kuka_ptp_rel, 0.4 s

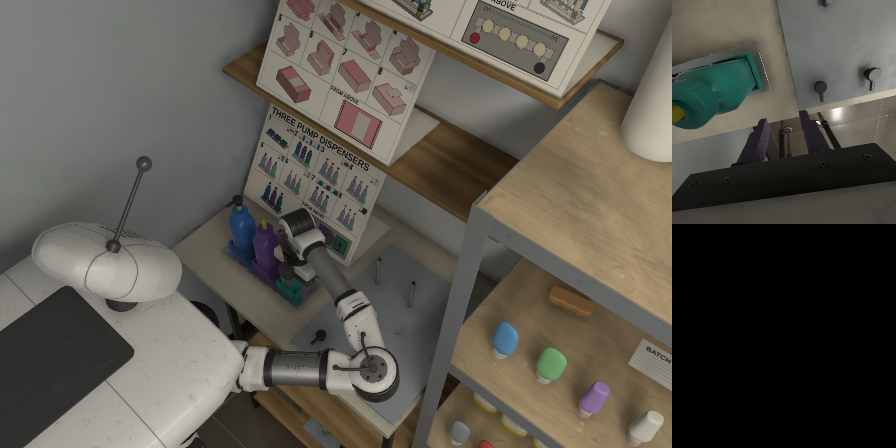R joints 62 94 -77 134 -74 98 -105, 558 34 150, -7 1 -100, -2 -100 0, 42. Torso joints 591. Base. Camera 5 -603 1423, 46 43 -78, 67 -74 -1

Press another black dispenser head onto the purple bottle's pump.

PTP_REL {A1 12.48, A2 -5.69, A3 -8.77, A4 3.78, A5 -12.41, A6 -2.52, A7 -11.40}
